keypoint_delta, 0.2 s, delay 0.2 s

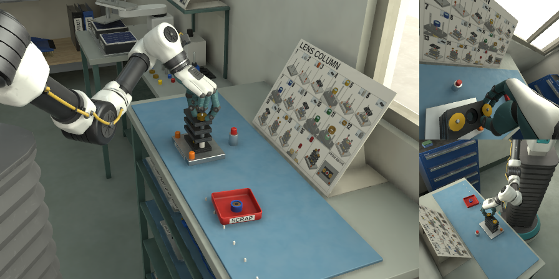R -14 584 1126, 0 100 0, 93 0 -37, 23, tips 13 26 124, 24 64 126, 6 65 125, -10 42 56, -22 42 51. Base. Camera 1593, 1 51 86, 100 -1 0

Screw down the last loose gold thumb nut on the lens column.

R500500500493500456507500543t501496500i500507499m500507500r500499506l500497504 B500500500
